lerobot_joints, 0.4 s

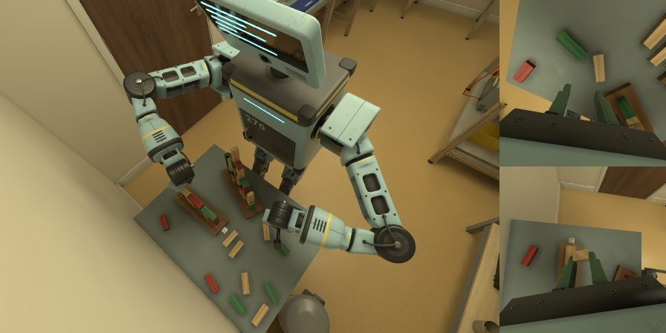R joints 112 22 -114 101 -85 97 -33, 413 -179 193, -8 -47 -88, -94 -27 23, 24. L joints 75 59 -85 130 -102 86 92, 291 229 111, -13 -5 -99, 35 -94 0, 44. Torso joints 507. Base. Camera 534 324 1009, -36 -34 -87, -65 76 -3
{"right_j1.pos": 112.2, "right_j2.pos": 22.2, "right_j3.pos": -114.4, "right_j4.pos": 101.3, "right_j5.pos": -84.7, "right_j6.pos": 96.8, "right_j7.pos": -33.5, "right_grip.pos": 22, "left_j1.pos": 75.1, "left_j2.pos": 58.6, "left_j3.pos": -84.6, "left_j4.pos": 130.1, "left_j5.pos": -102.1, "left_j6.pos": 85.9, "left_j7.pos": 91.6, "left_grip.pos": 40, "t1.pos": 507.1, "forward.pos": 0.0, "left.pos": 0.0, "turn_left.pos": 0.0}

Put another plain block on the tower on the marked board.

{"right_j1.pos": 112.5, "right_j2.pos": 17.4, "right_j3.pos": -119.2, "right_j4.pos": 97.6, "right_j5.pos": -89.7, "right_j6.pos": 97.9, "right_j7.pos": -14.8, "right_grip.pos": 14, "left_j1.pos": 75.1, "left_j2.pos": 58.6, "left_j3.pos": -84.6, "left_j4.pos": 130.1, "left_j5.pos": -102.2, "left_j6.pos": 85.8, "left_j7.pos": 91.5, "left_grip.pos": 40, "t1.pos": 507.3, "forward.pos": -0.1, "left.pos": 0.1, "turn_left.pos": 0.0}
